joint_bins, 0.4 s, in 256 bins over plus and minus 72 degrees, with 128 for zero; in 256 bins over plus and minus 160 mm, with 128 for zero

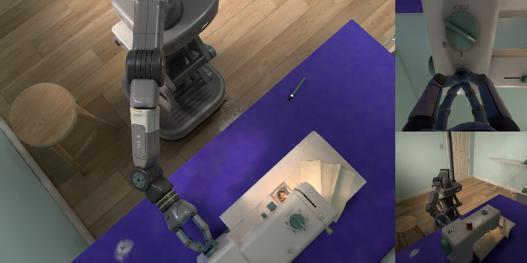R joints 43 80 39 -62 -50 6, 638 -360 955, 100 0 -1, 1 70 72, 2, tips 0 -8 121, 10 0 122, 0 8 122, -8 0 122. Torso joints 180. Camera 565 -312 1787, -18 15 -97, 66 75 -1

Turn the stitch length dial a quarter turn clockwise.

130 123 139 131 124 122 97 128 103 132 158 128 134 128 158 135 98 128 133 128
